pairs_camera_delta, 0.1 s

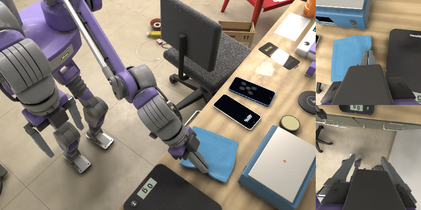R -217 77 647, 2 60 80, -62 64 -46, 80. L 131 176 789, 57 65 50, -41 75 -52, 2. Camera 1570, -2 -60 -80

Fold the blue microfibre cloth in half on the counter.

R: position x=+0 y=-1 z=+0 | L: position x=+9 y=-28 z=-3 rotation rx=-7.0 ry=-2.7 rz=+2.2 grip=+1
